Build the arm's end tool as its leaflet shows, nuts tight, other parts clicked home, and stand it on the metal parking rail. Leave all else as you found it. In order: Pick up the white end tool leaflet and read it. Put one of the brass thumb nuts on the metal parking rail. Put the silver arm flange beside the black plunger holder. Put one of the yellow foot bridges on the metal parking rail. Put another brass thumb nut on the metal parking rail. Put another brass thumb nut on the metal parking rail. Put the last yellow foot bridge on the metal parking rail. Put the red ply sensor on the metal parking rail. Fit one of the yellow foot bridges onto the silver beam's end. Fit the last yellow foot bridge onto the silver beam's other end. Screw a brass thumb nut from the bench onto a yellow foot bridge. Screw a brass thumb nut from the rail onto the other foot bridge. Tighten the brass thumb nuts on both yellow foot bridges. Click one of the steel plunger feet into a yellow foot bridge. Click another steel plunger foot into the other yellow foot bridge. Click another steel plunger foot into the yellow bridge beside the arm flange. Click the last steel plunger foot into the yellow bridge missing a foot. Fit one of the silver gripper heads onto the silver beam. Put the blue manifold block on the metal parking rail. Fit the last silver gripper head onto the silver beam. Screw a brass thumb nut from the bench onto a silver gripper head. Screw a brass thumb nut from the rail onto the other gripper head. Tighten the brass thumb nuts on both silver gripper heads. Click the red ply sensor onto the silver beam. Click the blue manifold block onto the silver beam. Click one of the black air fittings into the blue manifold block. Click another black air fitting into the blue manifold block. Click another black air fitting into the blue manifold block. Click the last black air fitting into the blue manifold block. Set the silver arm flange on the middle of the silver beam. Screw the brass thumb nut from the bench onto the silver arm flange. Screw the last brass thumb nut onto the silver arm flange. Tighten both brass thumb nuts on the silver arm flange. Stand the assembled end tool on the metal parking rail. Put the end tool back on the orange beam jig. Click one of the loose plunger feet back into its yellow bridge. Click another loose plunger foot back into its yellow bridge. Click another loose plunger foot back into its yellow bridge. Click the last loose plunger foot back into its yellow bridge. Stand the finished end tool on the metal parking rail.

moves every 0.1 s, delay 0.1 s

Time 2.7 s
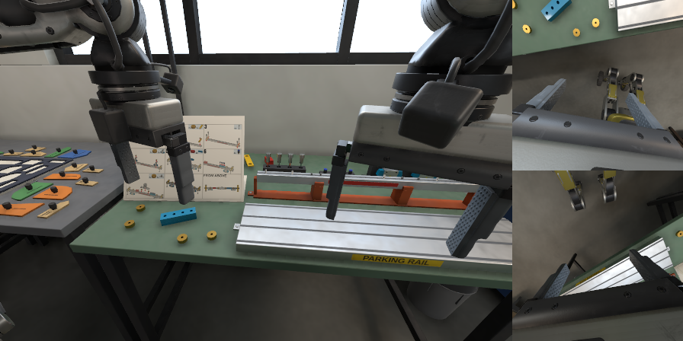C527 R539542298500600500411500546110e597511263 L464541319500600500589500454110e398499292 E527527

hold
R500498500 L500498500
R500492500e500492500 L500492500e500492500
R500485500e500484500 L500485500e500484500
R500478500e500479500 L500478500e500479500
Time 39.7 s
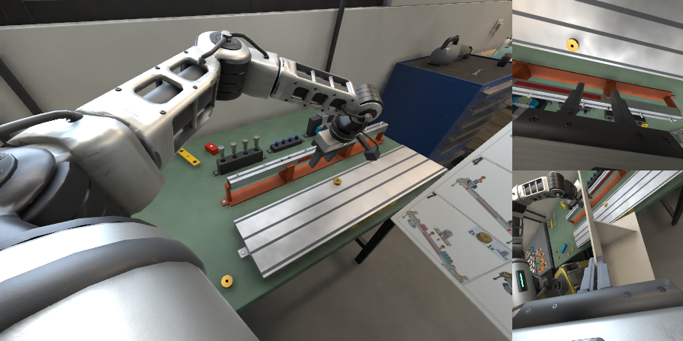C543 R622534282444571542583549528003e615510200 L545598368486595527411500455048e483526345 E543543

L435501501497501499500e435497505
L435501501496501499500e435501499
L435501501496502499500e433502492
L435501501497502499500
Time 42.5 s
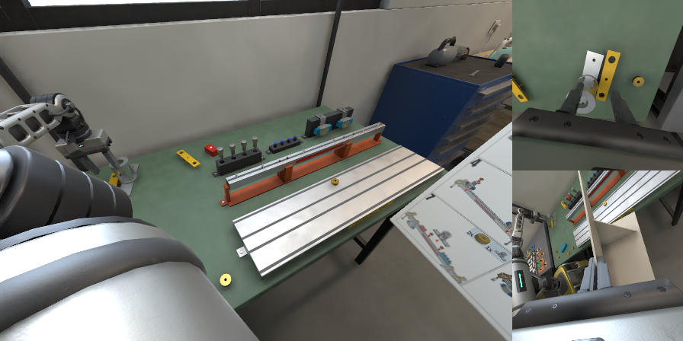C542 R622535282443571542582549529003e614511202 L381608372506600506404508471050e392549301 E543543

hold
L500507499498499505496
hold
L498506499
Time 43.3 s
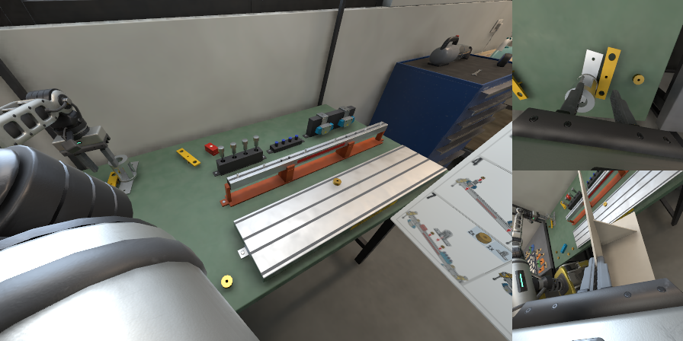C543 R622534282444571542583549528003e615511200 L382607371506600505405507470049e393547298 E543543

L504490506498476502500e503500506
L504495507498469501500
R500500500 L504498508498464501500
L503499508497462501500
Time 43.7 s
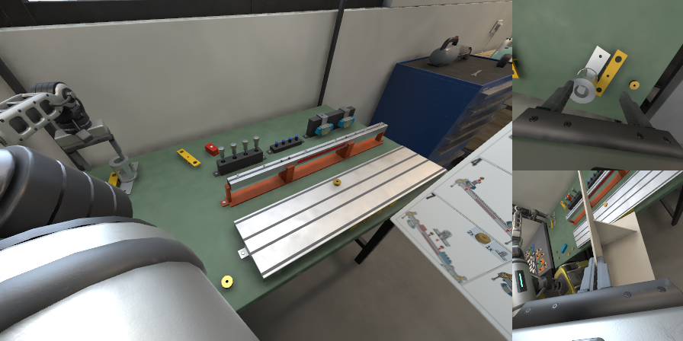C543 R622535282444571542583549528003e615511199 L383604374503600504420505441084e394547300 E543543

L504498508497462501500
L505499508498462501500e505500511
L505500508498462500500e506502512
L505499508498463499500
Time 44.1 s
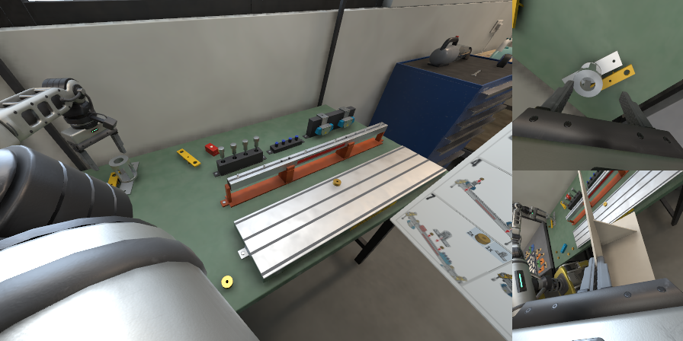C543 R622535282444571542583549528003e615511199 L385604377500600501464501407084e396545305 E543543

L504499507497465499500
L503499506498470499500
L503500504499478500500
L502500502499487500500
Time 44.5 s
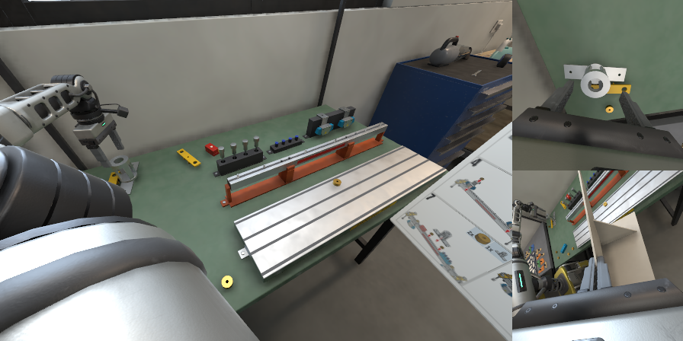C543 R622535282444571542583549528003e615511199 L387603380502600498514497401084e398544310 E543543

hold
L500500501500499500500
hold
hold
L500503500
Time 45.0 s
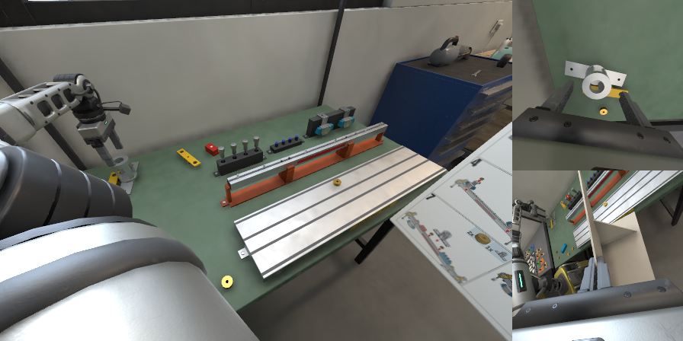C543 R622535282444571542583549528003e615511199 L387603381502600497525497403084e399543312 E543543

L500507499
L500512499
L500515500e502507500
L500515500e502506501
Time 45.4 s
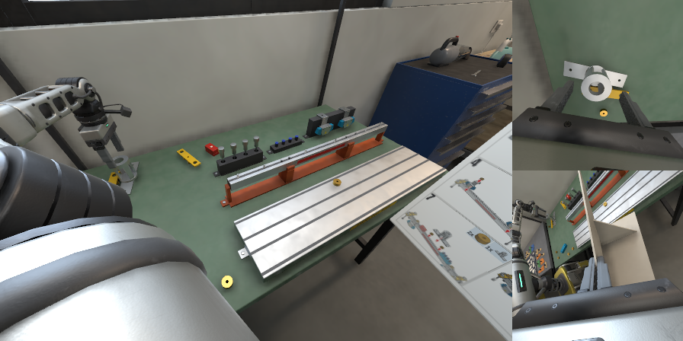C543 R622535282444571542583549528003e615511199 L387606380502600497525497403084e399544312 E543543

L500512500
L499507500
L500503500
L500502500
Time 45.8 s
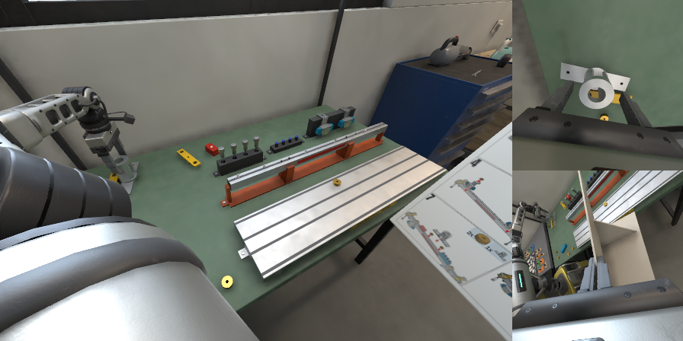C543 R622535282444571542583549528003e615511199 L387611381502600497525497403084e400545312 E543543

hold
L500500500
hold
L500500500500500500460
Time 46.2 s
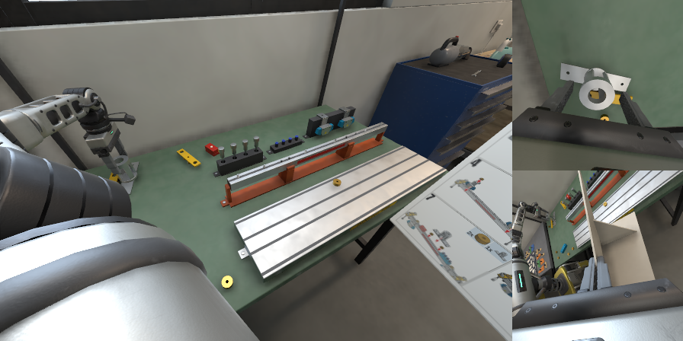C543 R622535282444571542583549528003e615511199 L387612381502600497525497403084e400545312 E543543

L500500500500500500460
L500500500500500500460
L500500500500500500490
L500500500500500500490
L500500500500500499490
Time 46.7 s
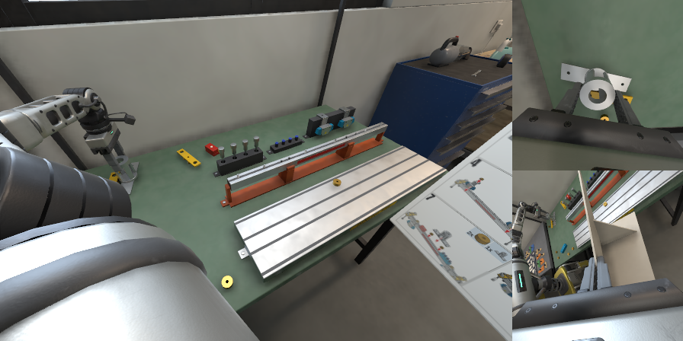C543 R622535282444571542583549528003e615511199 L387612381502600497525497403058e400545312 E543543

hold
hold
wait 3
L501496499
L504493497500502500500
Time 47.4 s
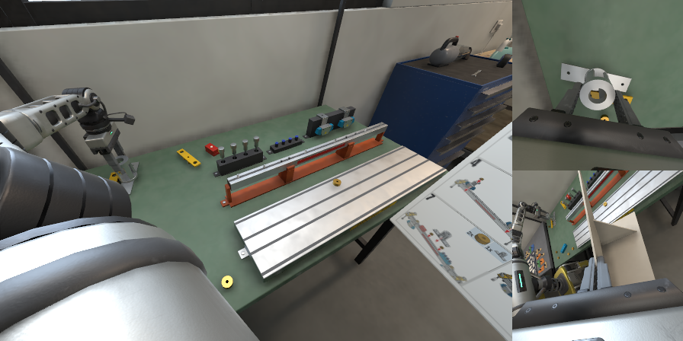C543 R622535282444571542583549528003e615511199 L387612381502600497525497403058e400545312 E543543

L513490492500509500500
L524490485500516500500
L537492477500524500500e489508476
L547495471500531500500e490509475
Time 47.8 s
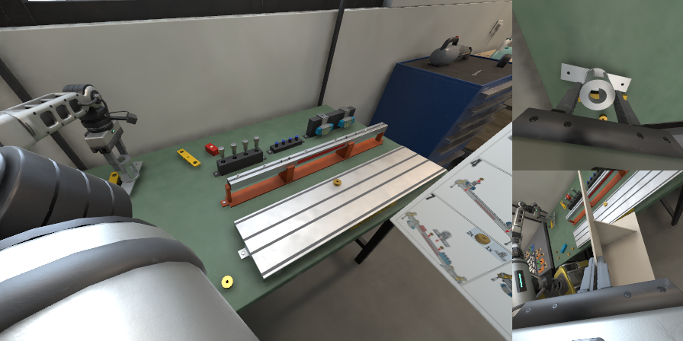C543 R622535282444571542583549528003e615511199 L393608377502600497513497401058e397546307 E543543

L553498469500534500500e492506478
L554499468499535499500e494501483
L555499471499535499500e497499492
L556499477499535499500e500497502
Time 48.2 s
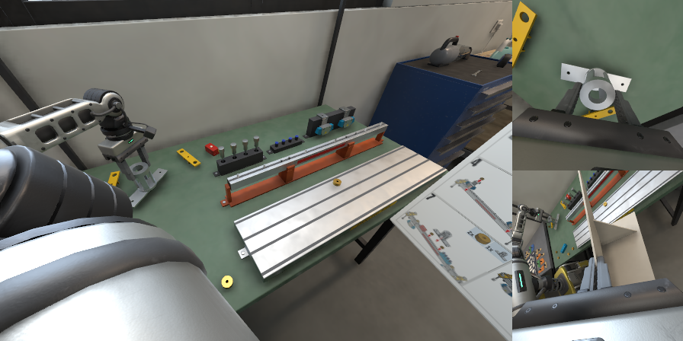C543 R622535282444571542583549528003e615511199 L414607365499600497465497406058e393548297 E543543

L559500486500535499500e505494517
L561500494500534500500e510490530
L562499500499528500500e516487540
L562499506499520499500
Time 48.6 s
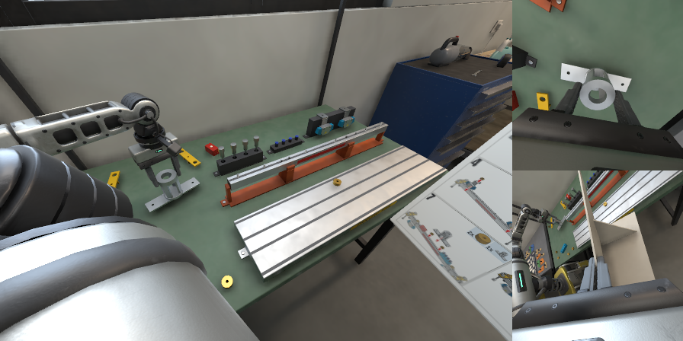C543 R622535282444571542583549528003e615511199 L439607358498600497424497435058e395545303 E543543

L559499514500511499500
L556499521500505500500
L554498529
L553499534
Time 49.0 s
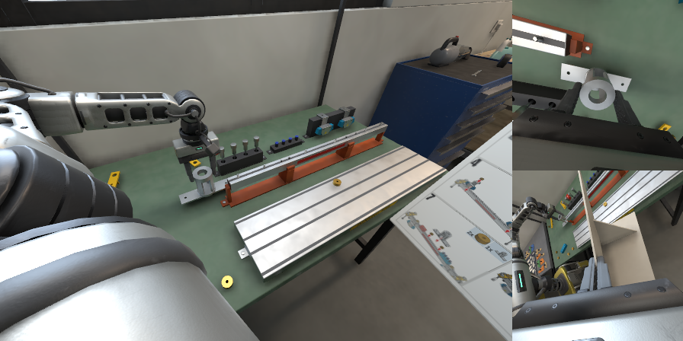C543 R622535282444571542583549528003e615511199 L464607363497600497412496452058e408536324 E543543

L551499536
L550499536
L543502532
L534506525
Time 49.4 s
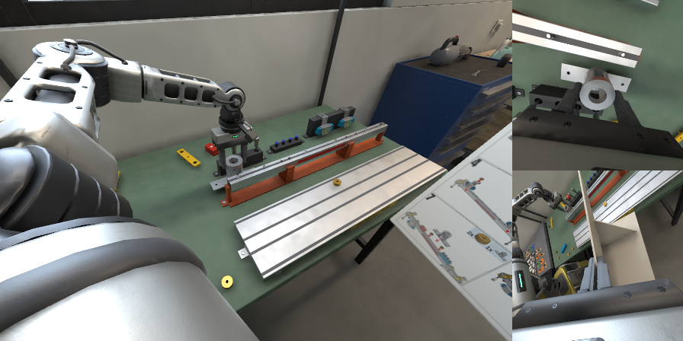C543 R622535282444571542583549528003e615511199 L486607378497600496412496452058e431528341 E543543

L519510515
L508511508
L501509503
L500505501
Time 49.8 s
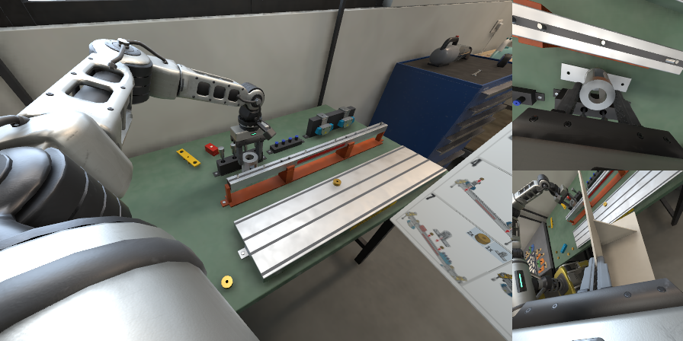C543 R622535282444571542583549528003e615511199 L496611385498600497412496452058e444529346 E543543

L499505500
hold
hold
L498506500500499500516
hold
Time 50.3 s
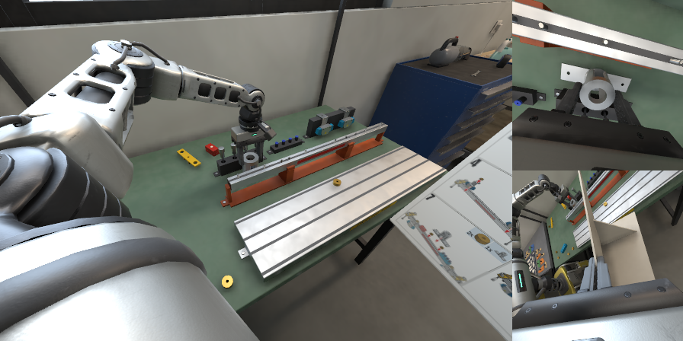C543 R622535282444571542583549528003e615511200 L496612385498600497412497452058e444530346 E543543

hold
hold
L499497499
L500493500
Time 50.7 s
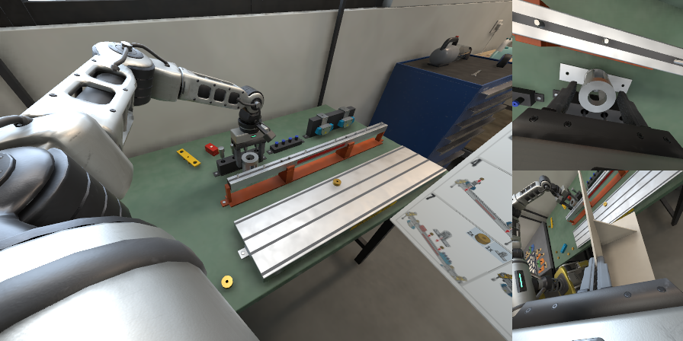C543 R622535282444571542583549528003e615511200 L496613385498600497413497452074e444530346 E543543

L498485500
L496474500500501500500
L488466498500501500474
L479460497500502500500
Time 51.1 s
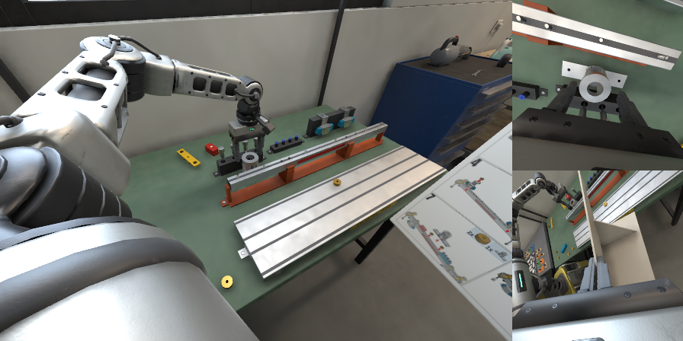C543 R622535282444571542583549528003e615511199 L495605385498600497412497452074e442528345 E543543

L466465496
L453476494500502501500
L443488492500503501500
L438495491499503500500
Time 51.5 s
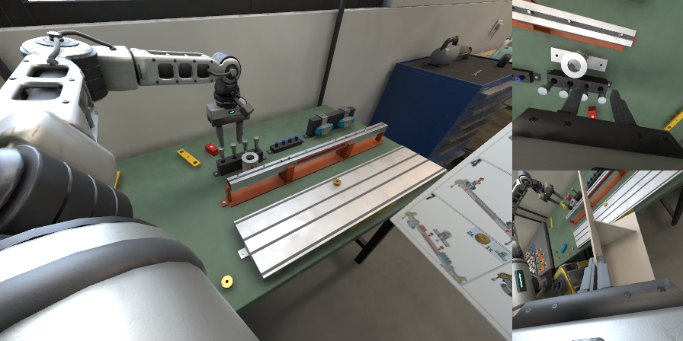C543 R622535282444571542583549528003e615511199 L478592383498600498411497455048e427527339 E543543

L436499491499502500500
L435501491500502500500
L435501491500502501500
L435500491500503501500e474525466
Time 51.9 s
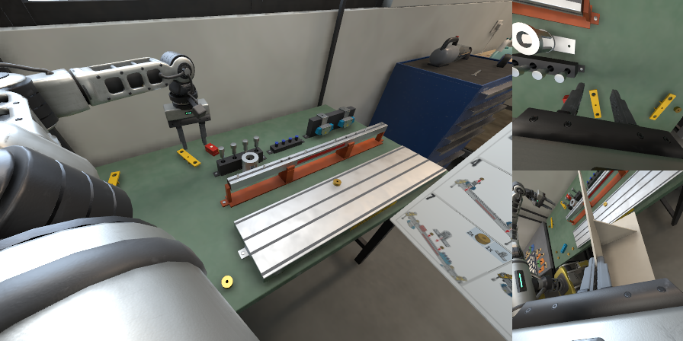C543 R622535282444571542583549528003e615511199 L454591379498600498409498458048e409535325 E543543

L436500492
L436501492499502500500
L435500491499503501500
L435500491500503501500e489511475
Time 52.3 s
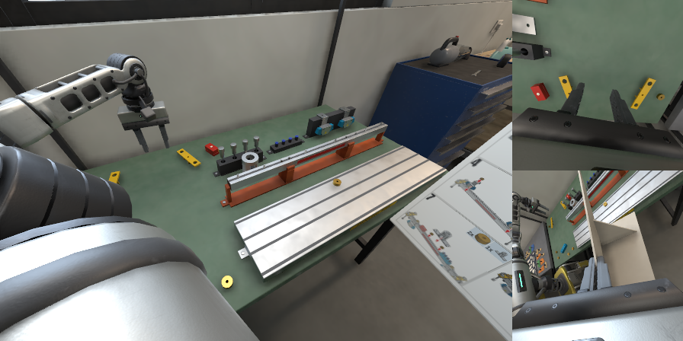C543 R622535282444571542583549528003e615511199 L423591375498600497408497461048e399544311 E543543

L437503492500502501500e492510479
L440508492500502500500e494507484
L446518493500502500500
L455533495500503501500
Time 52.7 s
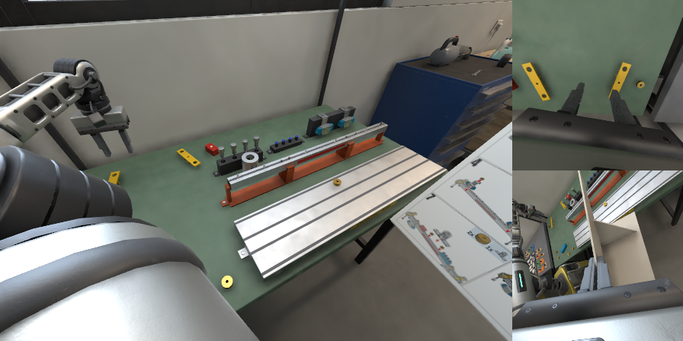C543 R622535282444571542583549528003e615511199 L397594371498600497406498465048e395548302 E543543

L464544496e500507495
L470550497501502501500e502510499
L477545498501502500500e503509502
L484533498e503507503
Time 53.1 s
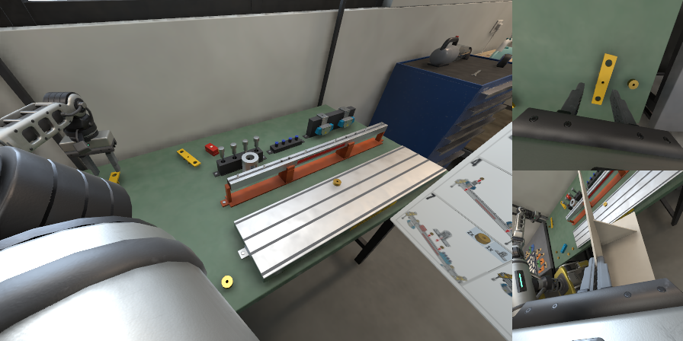C543 R622535282444571542583549528003e615511199 L382613369498600497405497468048e395551299 E543543

L492518500501501501500
L497507500
hold
hold
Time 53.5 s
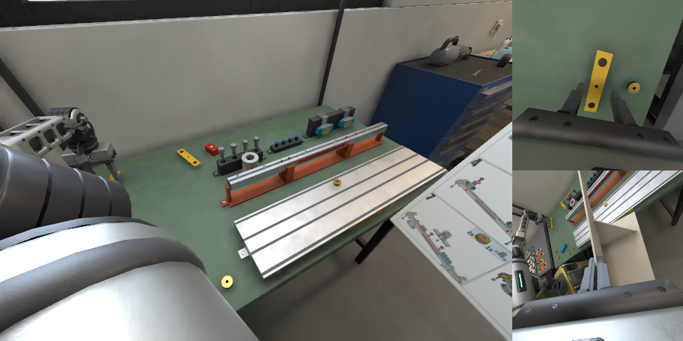C543 R622535282444571542583549528003e615511199 L379619369497600498405497469048e396553300 E543543

hold
L500503501
L500507501
L500511501
L500514500
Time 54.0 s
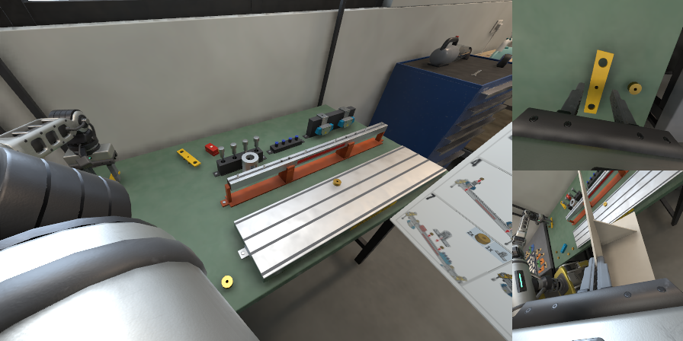C543 R622535282444571542583549528003e615511199 L379621369497600498405497469048e396553301 E543543

L501514500
L500511500
L500507500
hold
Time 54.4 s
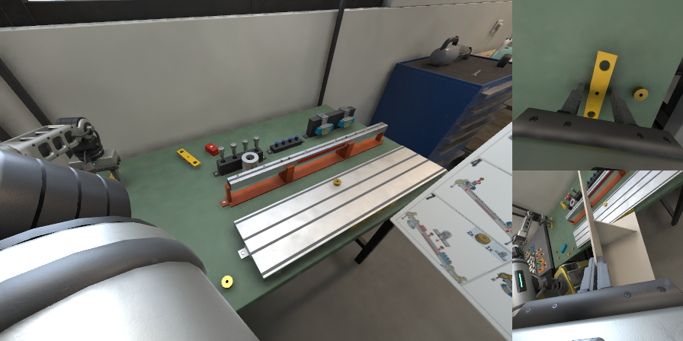C543 R622535282444571542583549528003e615511199 L379627369497600498405497469048e397554302 E543543

L500501500
L500500500500500500460
L500500500500500500460
L500500500500500500460
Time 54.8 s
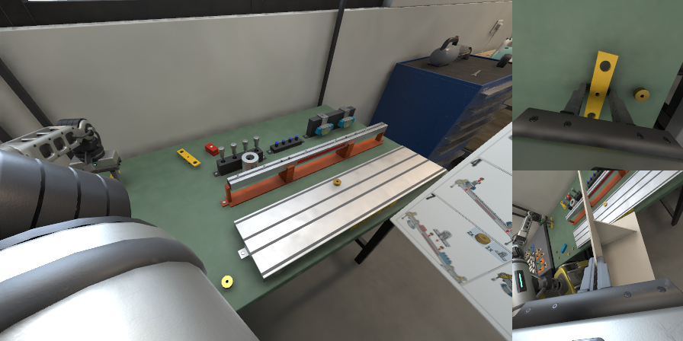C543 R622535282444571542583549528003e615511199 L379627369497600498405497469029e397554302 E543543

L499500500500500500490
L499500500500500500490
L500500500500500500490
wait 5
L500495500
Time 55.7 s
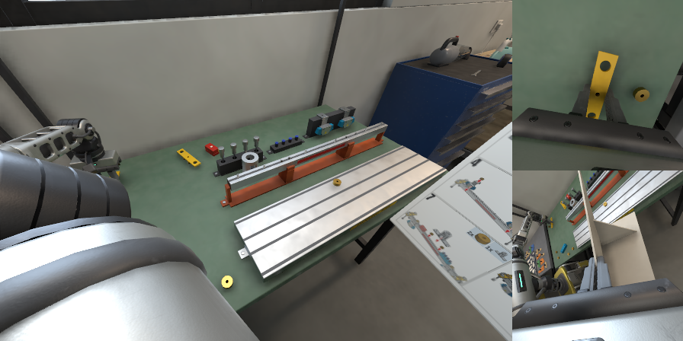C543 R622535282444571542583549528003e615511199 L379627369497600498405497469027e397554302 E543543

L502488500
L508475499e495495493
L514462498500499500500e494494490
L521451498e494492491
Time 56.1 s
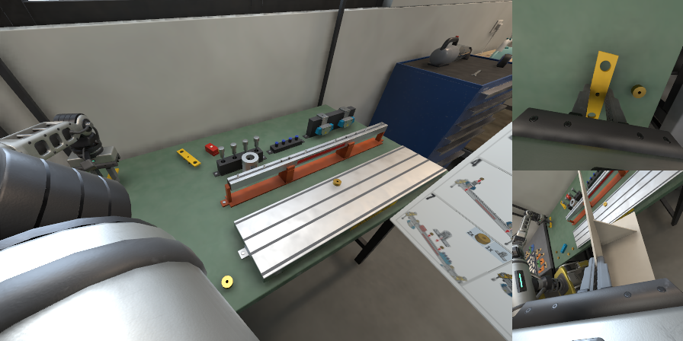C543 R622535282444571542583549528003e615511199 L380622369497600498405497469027e396553300 E543543

L527446498499498499500e495489494
L534450497e497492498
L541458497499499500500e499493501
L549473497500498500500e499489504
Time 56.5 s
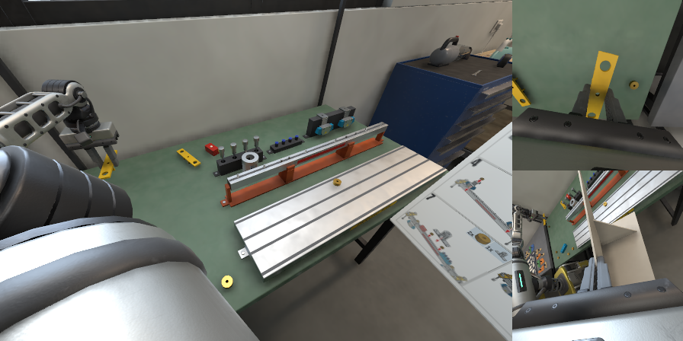C543 R622535282444571542583549528003e615511199 L391600368497600498406497467027e393549297 E543543

L558487496
L564496495499499499500
L566499495499498499500
L566501495e509496523
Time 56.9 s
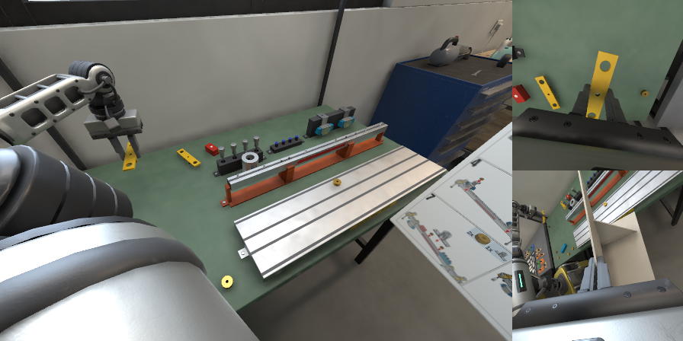C543 R622535282444571542583549528003e615511199 L415593366497600498406496465027e394546299 E543543

L567501494500498499500e511494526
L567500494e514490530
L566500494500499499500e519486535
L567500495499498499500e523483538
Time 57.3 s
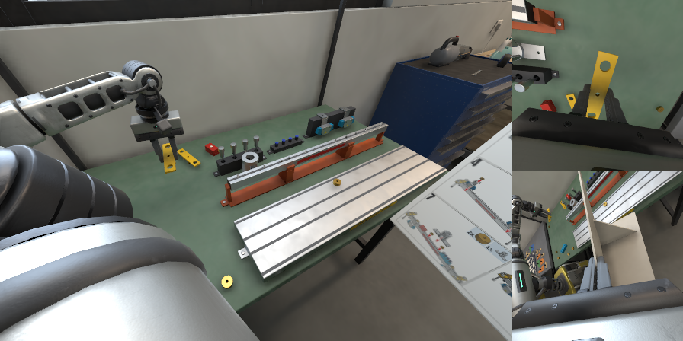C543 R622535282444571542583549528003e615511199 L443592364497600498407496462027e398542310 E543543

L567500495
L566500495500498500500
L566500494
L566500495500498499500
